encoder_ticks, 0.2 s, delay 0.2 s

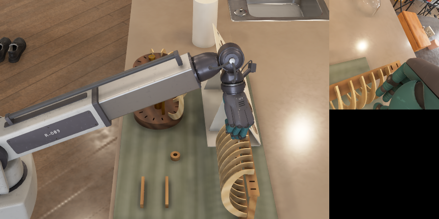R joints 9 110 249 -23 -105 57, 734 -160 1235, -17 22 -96, 24 -94 -26, 9, tips 15 36 122, 23 60 122, 6 60 123, -9 32 78, -18 33 71. Torso joints 709. Base. Camera 277 -1150 2233, 19 74 -65, 97 -26 -1
2148,3298,249,1784,859,2698,9,15,36,122,23,60,122,6,60,123,-9,32,78,-18,33,71,709,0,0,2048

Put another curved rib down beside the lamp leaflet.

2169,3274,284,1682,815,2823,9,15,35,122,23,59,123,6,60,123,-9,31,78,-18,33,70,709,0,0,2048
